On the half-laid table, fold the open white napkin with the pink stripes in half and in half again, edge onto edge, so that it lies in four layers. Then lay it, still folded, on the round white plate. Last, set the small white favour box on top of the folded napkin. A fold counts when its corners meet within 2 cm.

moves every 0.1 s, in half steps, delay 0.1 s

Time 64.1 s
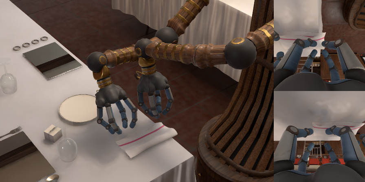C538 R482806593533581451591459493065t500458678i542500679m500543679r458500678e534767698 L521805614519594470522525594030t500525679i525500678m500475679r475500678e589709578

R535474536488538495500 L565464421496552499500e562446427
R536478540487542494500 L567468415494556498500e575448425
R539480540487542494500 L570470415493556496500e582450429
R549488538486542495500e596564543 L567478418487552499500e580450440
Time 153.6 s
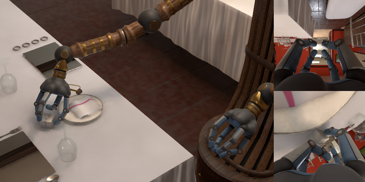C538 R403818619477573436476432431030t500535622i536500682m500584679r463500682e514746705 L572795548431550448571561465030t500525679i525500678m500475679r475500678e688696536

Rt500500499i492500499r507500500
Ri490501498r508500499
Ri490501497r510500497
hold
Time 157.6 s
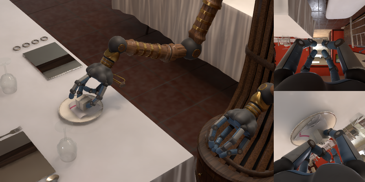C538 R440813644448573455444432453030t500535621i533500684m500584679r466500684e564795721 L572795548431550448571561465030t500525679i525500678m500475679r475500678e688697536

R500500503
R500502503
R500504503
R502506504
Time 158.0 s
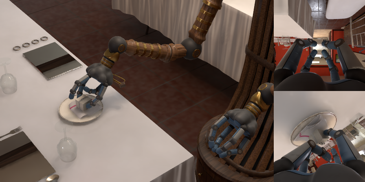C538 R440813644448573455444432453030t500535621i533500684m500584679r466500684e564795721 L572795548431550448571561465030t500525679i525500678m500475679r475500678e688697536

R503508503
R503508503
R502508504
R502508504
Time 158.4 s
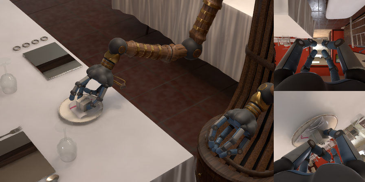C538 R440815644448573455445431453030t500535622i533500684m500584679r466500684e565795722 L572795548431550448571561465030t500525679i525500678m500475679r475500678e688697536

R502508504
R503508503
R502508504
R500506503
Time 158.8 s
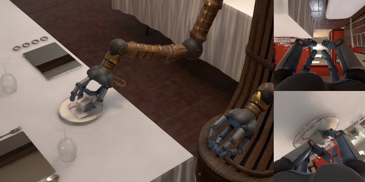C538 R441816644448573455445431453030t500535621i533502683m500584679r466501684e566796722 L572795548431550448571561465030t500525679i525500678m500475679r475500678e688697536

hold
hold
hold
Ri506500500r493500500
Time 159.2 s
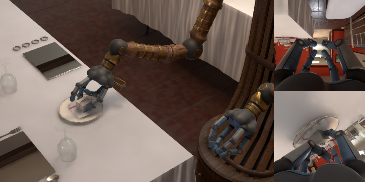C538 R441816644448573455445431453030t500535622i533503683m500584679r466502684e566796722 L572795548431550448571561465030t500525679i525500678m500475679r475500678e688697536

Rr494500499
Ri506499499
Ri506499499r494499499
Ri506498499r494499499
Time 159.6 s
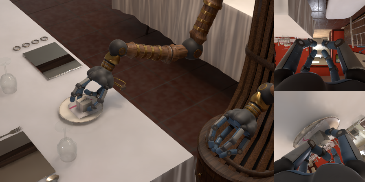C538 R441817644448573455444432453030t500535621i538503683m500584679r461502683e566796722 L572795548431550448571561465030t500525679i525500678m500475679r475500678e688697536

Rt500500502i506498499r494499499
Rt500500501i506498499r494499499
Ri506499499r495499499
Rt500500499i505500499r495499499
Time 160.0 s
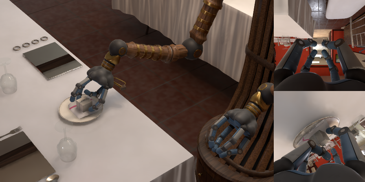C538 R441817644448573455444432453030t500535623i545500681m500584679r454501682e566796722 L572795548431550448571561465030t500525679i525500678m500475679r475500678e688697536

Ri505500498r495500498
Ri505500498r495500498
Ri506500499r495500499
Rt500500502i508500500r493500499
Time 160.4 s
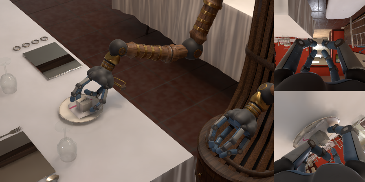C538 R441817644448573455444432453030t500535622i551500679m500584679r448500680e566796722 L572795547431550448571561465030t500525679i525500678m500475679r475500678e688697536

R503490503t500500501i508500500r493500500
R503478505t500500499r495500499
R506468508
R508464509
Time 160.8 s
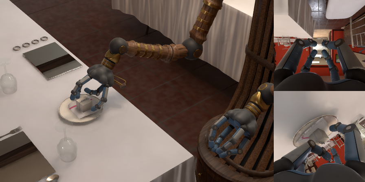C538 R441814645448573455445431453030t500535622i559500679m500584679r441500679e566796722 L572795547431550448571561465030t500525679i525500678m500475679r475500678e688697536

R508460509
R511456512
R521448519499500501500t500500502
R530440524t500500501
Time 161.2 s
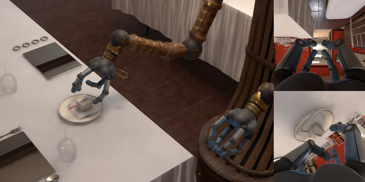C538 R443805647448573455445431453030t500535622i560500679m500584679r441500679e565796722 L572795547431550448571561465030t500525679i525500678m500475679r475500678e688697536

R537438528
R542438532t500500499
R547446537
R555452544
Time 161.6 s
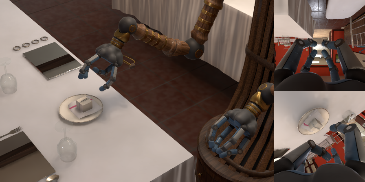C538 R452791653447572455445430453030t500535622i560500679m500584679r441500679e567797724 L572795548431550448571561465030t500525679i525500678m500475679r475500678e688697536

R561456546
R559458545t500500501
R549466538
R537474528t500499500
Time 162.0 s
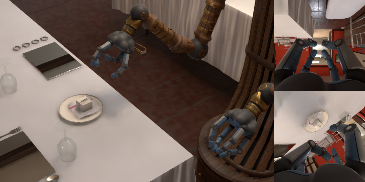C538 R465782663447572455445430454030t500535622i560500679m500584679r441500679e573799728 L572795548431550448571561465030t500525679i525500678m500475679r475500678e688697536

R521488516t500500499
R505496507
hold
hold
